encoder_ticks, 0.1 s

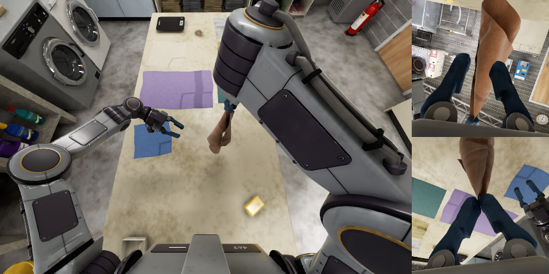R joints 148 -8 40 60 69 -77 -77, 423 -66 1223, 4 8 -100, -72 69 3, 0. L joints 105 35 43 74 -19 -71 -97, 436 110 1031, -30 -85 -44, 94 -33 -1, 24. Torso joints 512. Base. Head 0 69. Camera 216 0 1530, 36 0 -93, 0 -100 0
3734,1952,2498,2731,2829,1167,1169,0,3244,2442,2533,2886,1835,1246,949,24,512,0,0,2048,2049,2830

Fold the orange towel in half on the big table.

3699,1898,2383,2648,2794,1030,1248,0,3267,2455,2511,2909,1841,1275,949,24,512,0,0,2048,2050,2830
